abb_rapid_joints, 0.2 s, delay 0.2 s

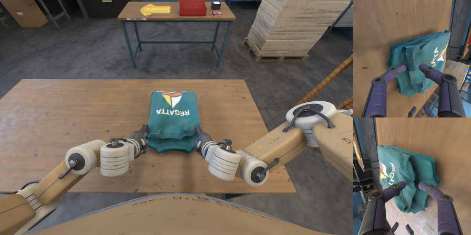R joints 65 18 -127 126 52 -92 -114, 352 -83 136, 67 16 -72, -71 -13 -69, 27, tips 0 -22 145, 0 22 145. L joints 13 23 -44 131 -44 -90 -94, 352 122 140, 64 -14 -75, 74 -12 66, 27, tips 0 23 144, 0 -21 145. Torso joints 585. Base. Head 0 54. Camera 90 1 645, 59 0 -81, 0 -100 0
T_ROB_R: MoveAbsJ [65.3,18.4,-127.4,126.0,52.0,-91.6,-113.7], vmax, fine, tool0;
T_ROB_R: g_MoveTo 27.2;
T_ROB_R: Set_thumb [0.0,-22.2,145.1];
T_ROB_R: Set_index [0.0,21.6,145.4];
T_ROB_L: MoveAbsJ [12.8,22.6,-44.4,131.0,-44.4,-89.8,-94.3], vmax, fine, tool0;
T_ROB_L: g_MoveTo 27.0;
T_ROB_L: Set_thumb [0.0,23.1,144.5];
T_ROB_L: Set_index [0.0,-20.5,144.7];
Set_torso [585.3];
Set_base [0.0,0.0,0.0];
Set_head [-0.1,53.9];

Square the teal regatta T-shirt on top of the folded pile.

T_ROB_R: MoveAbsJ [37.9,17.2,-85.9,118.2,56.1,-97.0,-160.2], vmax, fine, tool0;
T_ROB_R: g_MoveTo 31.3;
T_ROB_R: Set_thumb [0.0,-24.4,145.8];
T_ROB_R: Set_index [0.0,23.5,146.1];
T_ROB_L: MoveAbsJ [7.9,0.5,-28.8,122.0,-32.9,-101.9,-128.1], vmax, fine, tool0;
T_ROB_L: g_MoveTo 12.2;
T_ROB_L: Set_thumb [0.0,19.9,144.3];
T_ROB_L: Set_index [0.0,-15.9,144.1];
Set_head [-0.2,53.9];
